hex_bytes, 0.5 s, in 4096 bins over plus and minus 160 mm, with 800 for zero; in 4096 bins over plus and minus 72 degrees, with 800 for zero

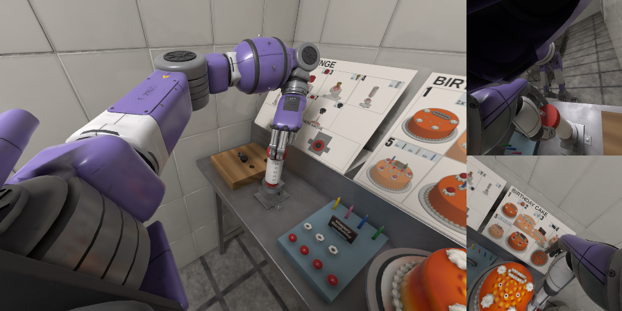R 360 72 37, 0 100 0, 85 0 53, 96, tips 15 -12 123, 21 106 124, 4 106 125, -13 107 122. L 119 263 399, 0 100 0, 31 0 95, 45, tips 15 -17 124, 24 -77 126, 6 -76 125, -10 -43 56. Base. Head 58 35. Camera 458, 0 58 82, 100 0 0

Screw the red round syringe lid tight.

8008008008008008000008008008008008008008008008008008008007F07FF8018037FF73F7997FE90582880B77680A80B78480D800800800800800800800800
